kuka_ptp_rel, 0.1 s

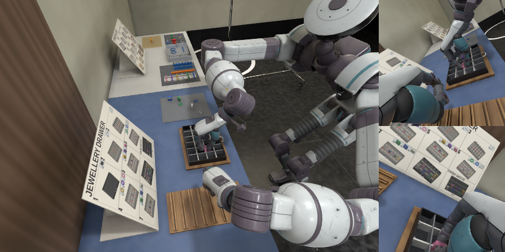R joints 128 14 -89 100 53 -101 101, 760 129 44, 5 -2 -100, 95 -32 5, 0, tips 21 44 153, 25 71 155, 9 55 79. L joints 99 52 -36 76 107 -89 -55, 815 373 92, 5 -20 -98, -25 95 -20, 0, tips 45 -96 117, 40 -136 150, 7 -50 80. Torso joints 281. Base. Camera 966 719 742, -17 -71 -68, -96 28 -5

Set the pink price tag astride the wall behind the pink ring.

R: GRIP(2.6)
R: SET_thumb({thumb_x 0.0, thumb_y -2.3, thumb_z 0.0})
R: SET_index({index_x -1.0, index_y 2.3, index_z 0.0})
